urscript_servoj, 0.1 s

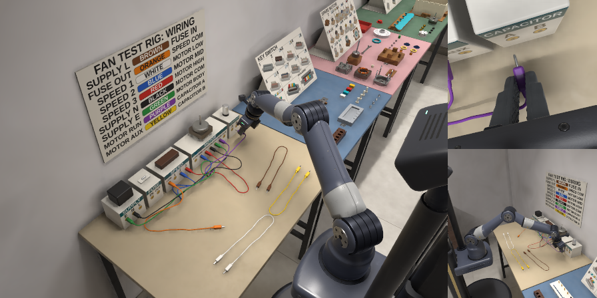R joints 29 62 45 14 54 -36, 683 -302 862, 37 1 -93, 1 -100 -1, 11. Torso joints 448. Base. Camera -7 726 1906, 45 -58 -68, -79 -61 0
servoj([0.5138, 1.0843, 0.7924, 0.2401, 0.9484, -0.6358])
rq_move(230)
set_torso([0.448])
set_base([0.000, 0.000, 0.0000])

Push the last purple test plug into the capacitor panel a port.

servoj([0.5073, 1.1089, 0.7656, 0.2277, 0.9391, -0.6118])
rq_move(255)
set_base([0.000, 0.000, -0.0003])
